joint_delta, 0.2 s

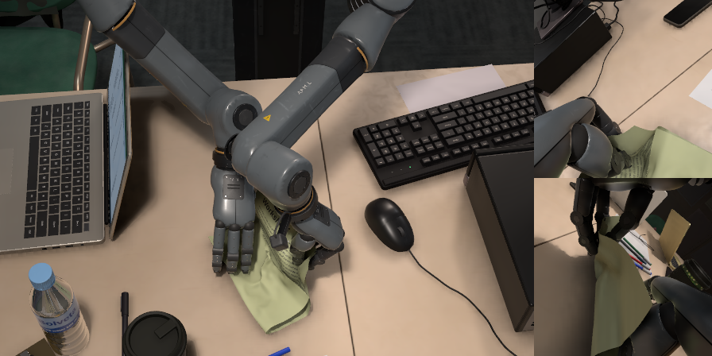R joints 86 42 -123 100 28 -50 115, 597 -91 27, 5 -10 -99, 100 2 4, 96, tips 17 -13 122, 29 106 123, 6 107 125, -18 107 121. L joints 70 2 -60 35 50 -93 136, 669 16 65, 1 -32 -95, 4 -95 32, 0, tips 14 -42 123, 24 -50 125, 6 -52 127, -13 -48 121. Torso joints 633. Camera 1333 -57 1202, -59 1 -81, 2 100 0

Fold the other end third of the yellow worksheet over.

R500500500500500500500499t500501500i500500500m500500500r500500500 L500501500502500499500500t508467483i498522489m500514492r500500500
